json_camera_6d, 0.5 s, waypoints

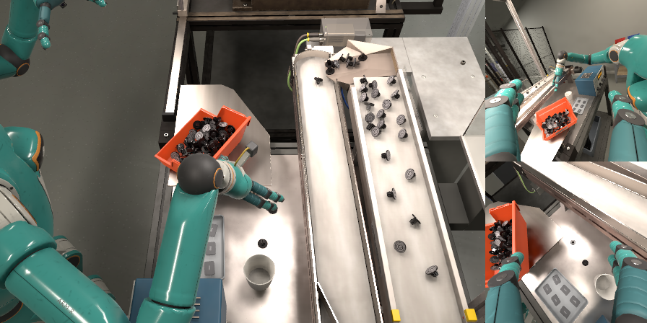R 13 41 938, 35 8 93, 73 60 -33, 126, tips 0 -75 146, 12 74 147, -12 74 147. L -366 -302 959, 57 70 -43, -77 64 1, 126, tips 0 75 145, 12 -74 147, -12 -74 147. Camera 1016, -2 -58 -82
{"right": {"position": [0.013, 0.041, 0.938], "rotation": [0.581, -0.799, -0.151, 0.734, 0.595, -0.327], "gripper": 0.126, "thumb": [0.000, -0.075, 0.146], "index": [0.012, 0.074, 0.147], "middle": [-0.012, 0.074, 0.147]}, "left": {"position": [-0.366, -0.302, 0.959], "rotation": [-0.281, -0.321, -0.905, -0.770, 0.638, 0.013], "gripper": 0.126, "thumb": [0.000, 0.075, 0.145], "index": [0.012, -0.074, 0.147], "middle": [-0.012, -0.074, 0.147]}}

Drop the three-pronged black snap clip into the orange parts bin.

{"right": {"position": [0.040, 0.108, 0.979], "rotation": [0.601, -0.767, -0.224, 0.404, 0.533, -0.743], "gripper": 0.126, "thumb": [0.000, -0.075, 0.146], "index": [0.012, 0.074, 0.147], "middle": [-0.012, 0.074, 0.147]}, "left": {"position": [-0.366, -0.302, 0.958], "rotation": [-0.281, -0.321, -0.905, -0.770, 0.638, 0.013], "gripper": 0.126, "thumb": [0.000, 0.075, 0.145], "index": [0.012, -0.074, 0.147], "middle": [-0.012, -0.074, 0.147]}}
